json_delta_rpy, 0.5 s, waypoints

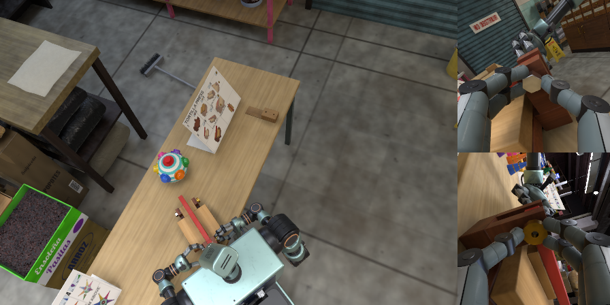R 318 -53 102, 5 100 0, 27 -1 96, 20, tips 0 -19 145, 12 18 146, -12 18 145. L 320 49 103, -4 -100 0, -85 3 -52, 14, tips 0 16 145, 12 -14 146, -12 -16 145. Base. Camera -167 4 1845, 43 -19 -88, -59 -80 -11

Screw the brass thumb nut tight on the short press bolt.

{"right": {"position": {"x": -1.9, "y": -1.0, "z": 1.9}, "rotation": {"roll": 5.7, "pitch": 64.5, "yaw": 3.6}, "grip": 0.05, "thumb": {"thumb_x": 0.0, "thumb_y": 4.5, "thumb_z": -0.8}, "index": {"index_x": 0.0, "index_y": -4.0, "index_z": -0.7}, "middle": {"middle_x": 0.0, "middle_y": -2.6, "middle_z": 0.3}}, "left": {"position": {"x": 3.2, "y": 1.6, "z": -1.0}, "rotation": {"roll": -3.9, "pitch": -64.4, "yaw": 2.3}, "grip": 0.00, "thumb": {"thumb_x": 0.0, "thumb_y": -24.0, "thumb_z": -11.7}, "index": {"index_x": 0.0, "index_y": 18.9, "index_z": -8.6}, "middle": {"middle_x": 0.0, "middle_y": 21.4, "middle_z": -9.7}}, "base": {"forward": 0.0, "left": -0.2, "turn_left": 0.0}}
